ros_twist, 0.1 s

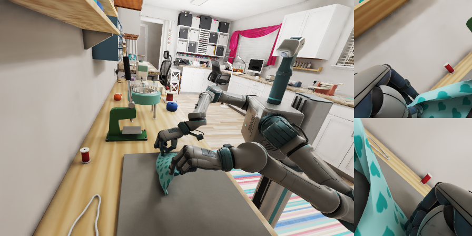R 535 285 22, 25 15 -96, 82 48 29, 0, tips 21 44 80, 20 40 115, 6 36 87, -8 31 78, -20 32 71. L 444 467 108, 61 12 -78, -77 -14 -62, 0, tips 15 -42 123, 24 -59 122, 6 -55 125, -8 -29 64, -17 -31 56. Camera 402 848 431, 13 -92 -37, -98 -19 11

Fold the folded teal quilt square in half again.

right_twist: {linear: {x: 0.000, y: 0.000, z: 0.000}, angular: {x: 0.00, y: 0.00, z: 0.00}}
right_gripper: {position: 0.000}
right_thumb: {thumb_x: 0.000, thumb_y: 0.000, thumb_z: 0.000}
right_index: {index_x: 0.000, index_y: 0.000, index_z: 0.000}
right_middle: {middle_x: 0.000, middle_y: 0.000, middle_z: 0.000}
right_ring: {ring_x: 0.000, ring_y: 0.000, ring_z: 0.000}
right_little: {little_x: 0.000, little_y: 0.000, little_z: 0.000}
left_twist: {linear: {x: -0.006, y: 0.027, z: -0.009}, angular: {x: 0.00, y: 0.00, z: 0.00}}
left_gripper: {position: 0.000}
left_thumb: {thumb_x: 0.000, thumb_y: 0.000, thumb_z: 0.000}
left_index: {index_x: 0.000, index_y: 0.000, index_z: 0.000}
left_middle: {middle_x: 0.000, middle_y: 0.000, middle_z: 0.000}
left_ring: {ring_x: 0.000, ring_y: 0.000, ring_z: 0.000}
left_little: {little_x: 0.000, little_y: 0.000, little_z: 0.000}
